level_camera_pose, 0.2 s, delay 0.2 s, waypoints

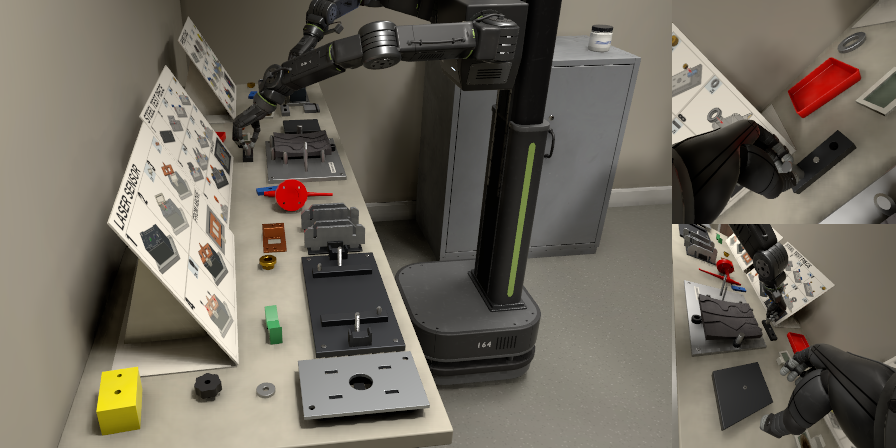R -93 484 1893, 6 100 -7, -73 0 -68, 53, tips 12 7 104, 18 72 105, 3 72 105, -10 72 102, -24 74 92. L -243 600 1607, 0 100 0, 99 0 13, 9, tips 13 -28 104, 18 -51 105, 3 -47 105, -10 -43 102, -24 -44 92. Base. Camera 644, 0 47 88, 100 0 0
R477621723506600493427500432053t500500500i500500500m500500500r500500500l500500500 L439650652500600500599500513009t500500500i500500500m500500500r500500500l500500500 B500500500

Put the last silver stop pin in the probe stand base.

R477621723506600493427500432052t500501500i500498500m500499500 L439649652500600500599500513000t501489497i499509497m500504498 B500499500
